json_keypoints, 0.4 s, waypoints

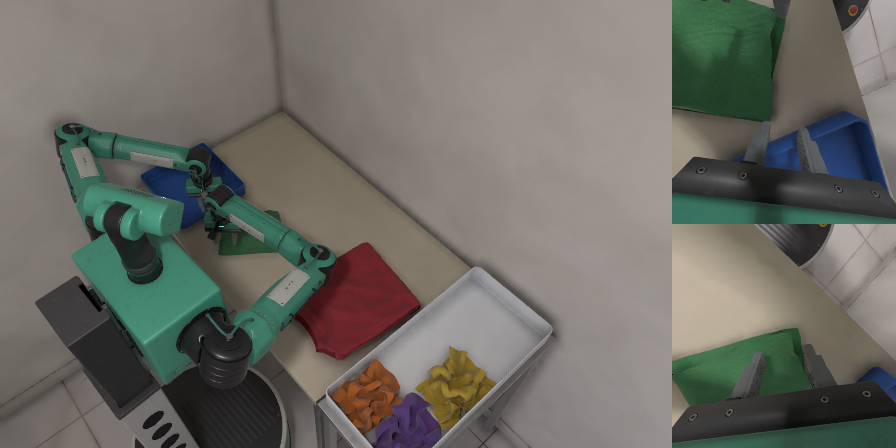R 372 235 66, -7 6 -100, -71 70 9, 50. L 416 377 76, -6 -8 -100, -78 63 0, 34. Base. Camera -114 -799 1543, 43 44 -79, 72 -69 0
{"right": {"points": [380.2, 227.8, 185.7, 397.2, 210.7, 63.0, 347.2, 259.5, 69.4]}, "left": {"points": [422.3, 386.0, 195.1, 394.7, 394.1, 75.5, 436.7, 359.8, 75.8]}, "base": [0.0, 0.0, 0.000]}

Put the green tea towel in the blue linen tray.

{"right": {"points": [389.2, 168.3, 235.6, 403.1, 138.5, 115.0, 373.0, 201.9, 116.3]}, "left": {"points": [429.5, 382.6, 204.5, 401.9, 391.3, 84.9, 444.0, 357.1, 85.0]}, "base": [0.1, -0.1, 0.000]}
